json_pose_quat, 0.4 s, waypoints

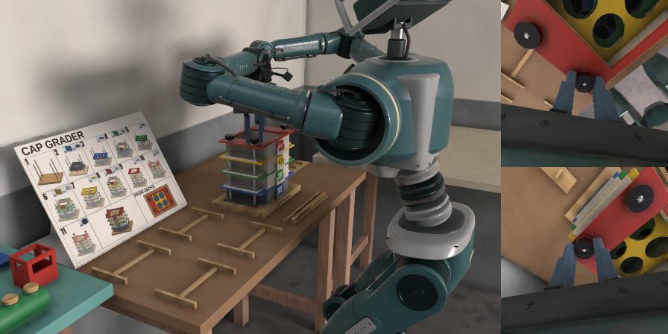R 468 -178 216, 1 1 -100, -83 55 0, 24. L 387 6 216, 0 0 -100, -86 -51 0, 23. Base. Camera -259 1159 584, 47 -82 -32, -87 -49 0
{"right": {"position": [0.468, -0.178, 0.216], "rotation": [0.005, -0.474, 0.880, 0.001], "gripper": 0.024}, "left": {"position": [0.387, 0.006, 0.216], "rotation": [0.002, 0.870, -0.493, 0.001], "gripper": 0.023}, "base": [0.000, 0.000, 0.000]}

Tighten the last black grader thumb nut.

{"right": {"position": [0.466, -0.178, 0.216], "rotation": [0.000, -0.382, 0.924, 0.001], "gripper": 0.015}, "left": {"rotation": [0.002, 0.871, -0.491, 0.001], "gripper": 0.034}}
